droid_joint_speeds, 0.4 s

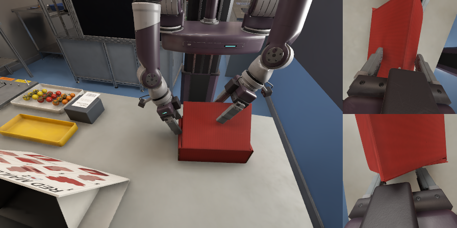R joints 5 35 53 80 60 29 -154, 396 -124 92, -2 42 -91, 100 3 0, 70. L joints -11 15 64 78 60 33 -133, 396 20 170, 0 -48 -88, -100 -2 1, 78. Torso joints 878. Base. Camera 815 -118 527, -73 -5 -68, -8 100 0

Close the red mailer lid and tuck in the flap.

[0.00, 0.02, 0.00, -0.02, 0.01, 0.00, -0.01, 0.25, 0.00, 0.29, 0.13, -0.26, 0.25, -0.07, -0.28, 0.09, 0.006, 0.000, 0.000, 0.000]
